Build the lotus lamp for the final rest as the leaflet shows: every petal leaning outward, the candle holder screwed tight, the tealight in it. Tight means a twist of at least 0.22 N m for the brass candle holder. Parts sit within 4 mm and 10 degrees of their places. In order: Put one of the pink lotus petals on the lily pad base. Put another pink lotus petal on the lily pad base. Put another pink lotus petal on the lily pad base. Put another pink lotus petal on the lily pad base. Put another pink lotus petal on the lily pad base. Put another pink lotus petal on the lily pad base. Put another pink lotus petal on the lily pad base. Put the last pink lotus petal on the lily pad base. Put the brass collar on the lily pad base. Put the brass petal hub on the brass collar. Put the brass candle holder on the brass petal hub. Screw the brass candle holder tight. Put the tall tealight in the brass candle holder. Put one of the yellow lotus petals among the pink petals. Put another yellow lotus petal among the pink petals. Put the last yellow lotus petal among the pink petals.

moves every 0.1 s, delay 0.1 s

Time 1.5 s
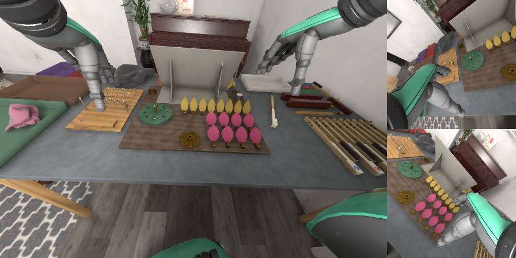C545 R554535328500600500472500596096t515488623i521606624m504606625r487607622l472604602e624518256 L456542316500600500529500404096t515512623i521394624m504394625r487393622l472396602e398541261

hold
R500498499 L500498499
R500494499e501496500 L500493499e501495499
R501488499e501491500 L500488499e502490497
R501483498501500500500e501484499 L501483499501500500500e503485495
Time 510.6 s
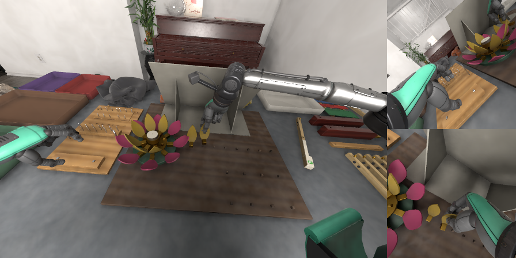C545 R518592339481590461505540591000t514539623i525551625m506553625r490542556l478542551e603533295 L415587308516591539466542416058t515490624i524416625m506417626r490459566l479461560e378540189

hold
R500499496499502499500
R499498490499505498500t506531483i493481490r500501500
R499496485498509497500
R498495482497511496500
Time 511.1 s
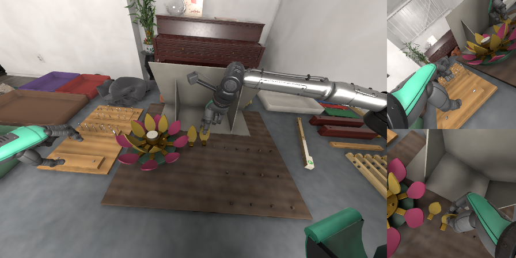C545 R518591335480590461512542590000t515539623i524551625m506553624r490543556l478542551e602533295 L415587308516591539466542416058t515490624i524416625m506417626r490459566l479461560e378540189

R497492484498512497500
R496488487498512498500
R496484490498512499500
R497482492499513500500
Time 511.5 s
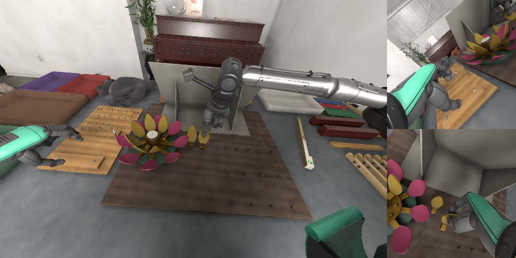C545 R516586329476590463530544585000t515539623i524551625m506553624r490543556l478542551e601531297 L415587308516591539466542416058t515490624i524416625m506417626r490459566l479461560e378540189

R496483494500513500500e495490502
R494485496500513500500
R492488498500513500500
R491490499499512500500
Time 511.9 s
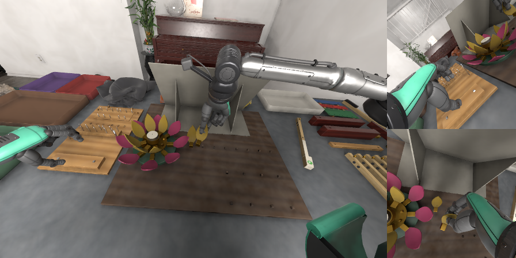C545 R513580328469590468546543577000t515539623i524551625m506553624r490543556l478542551e598528298 L415588308516591539466542416058t515490624i524416625m506417626r490459566l479461560e378540189

R492491500499512499500
R492492500500513500500
R492493500500513500500
R490494500500513500500
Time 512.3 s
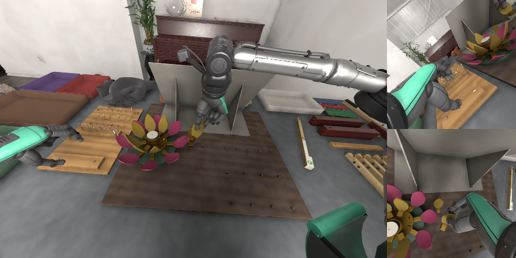C545 R510577328464589474559544568000t515539623i524551625m506553624r490543556l478542551e595526300 L415588308516591539466542416058t515490624i524416625m506417626r490459566l479461560e378540189

R489495502500513500500
R488497503500513500500
R487498504500513500500
R486499504500512500500t506531484i494480489e483493507
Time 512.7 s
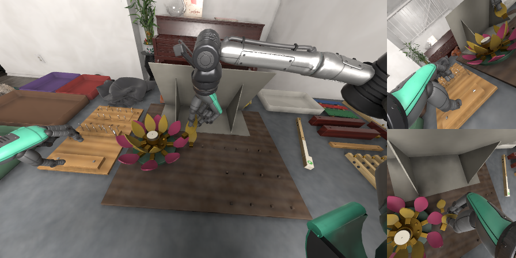C545 R504575330459590482572544553000t515539623i524551625m506553624r490543556l478542551e587524304 L415588308516591539466542416058t515490624i524416625m506417626r490459566l479461560e378540189

R486499503500512500500
R485499503500513500500
R485499504500513500500
R485500503500513500500
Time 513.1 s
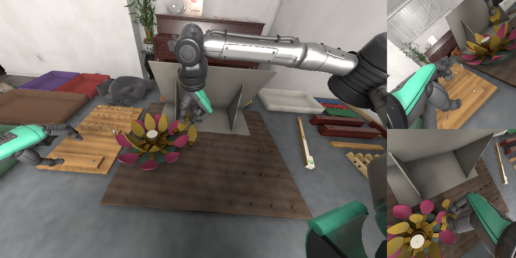C545 R498575331457590489580543541000t514539623i523551625m506553624r490543556l478542551e582522306 L415587308516591539466542416058t515490624i524416625m506417626r490459566l479461560e378540189

R483500503500513500500
R481500504500512500500
R484503504500510501500
R489507502500507501500
